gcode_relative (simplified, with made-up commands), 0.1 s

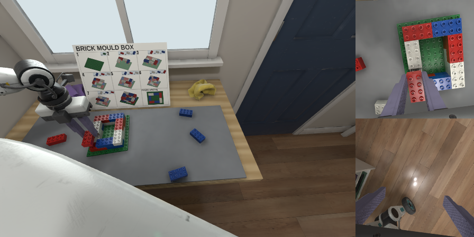R 271 -500 121, 0 0 -100, -71 -71 0, 128. L 280 460 79, 0 0 -100, 53 -85 0, 30. Base. Head 22 51. Camera 141 29 531, 58 24 -78, 38 -93 0

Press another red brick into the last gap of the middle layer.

T2 G91 G1 X0.2 Y-0.4 Z-0.6 A0.0 B0.0 C0.0 S0.2
